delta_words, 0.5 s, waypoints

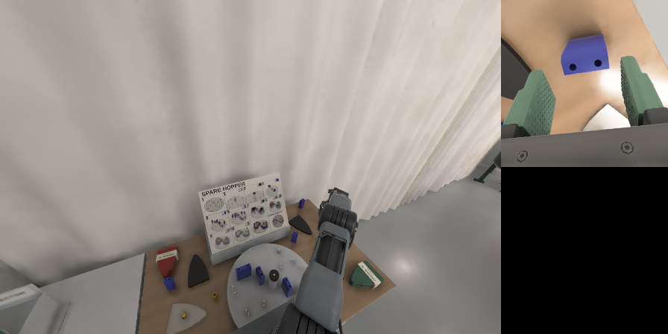R 434 745 659, 1 97 24, 100 0 -7, 61. Base. Camera 1643, 0 54 84, 100 0 0

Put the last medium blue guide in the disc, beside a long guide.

R right 1 down 47 B500500500
